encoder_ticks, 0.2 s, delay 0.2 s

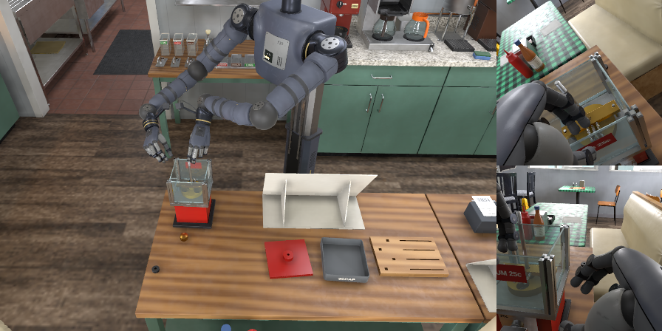R joints 29 31 -33 62 109 -56 -46, 561 -157 999, -18 65 -74, 79 54 28, 41, tips 15 19 124, 24 75 125, 6 75 125, -10 40 66, -21 39 60. L joints 68 1 -103 86 35 -99 141, 509 -42 1037, 17 -9 -98, -70 -71 -5, 22, tips 16 -29 124, 23 -66 125, 7 -65 125, -10 -41 66, -22 -39 59. Torso joints 929. Base. Camera 1126 972 2000, -51 -56 -65, -75 66 1
2376,2404,1672,2756,3289,1408,1524,41,15,19,124,24,75,125,6,75,125,-10,40,66,-21,39,60,2827,2059,872,3027,2441,917,3650,22,16,-29,124,23,-66,125,7,-65,125,-10,-41,66,-22,-39,59,929,0,0,2048

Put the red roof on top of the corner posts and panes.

2376,2404,1671,2758,3288,1409,1527,41,15,18,124,24,75,125,6,75,125,-10,40,66,-21,39,60,2881,2109,905,3124,2481,904,3577,22,16,-29,124,23,-66,125,7,-66,125,-10,-41,66,-22,-39,60,929,0,0,2048
